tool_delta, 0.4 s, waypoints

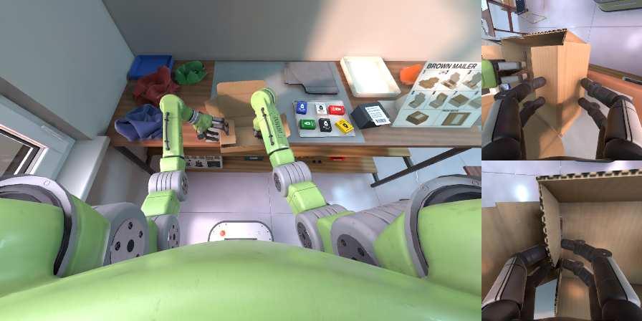R 118 704 491, 13 99 9, -99 14 -10, 0, tips 18 -9 144, 18 5 142, -18 6 142, -18 -8 143. L -93 662 469, 64 77 6, -76 64 -7, 53, tips 18 36 147, 18 -33 147, -18 -36 147, -18 36 147. Base. Head 0 64. Camera 725, 0 90 44, 100 0 0

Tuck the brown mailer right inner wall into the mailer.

R501501507500500500501t500507497i500494498m500492497r500512495 L500501502499500500502t500500500i500498500m500500500r500500500 B500500500
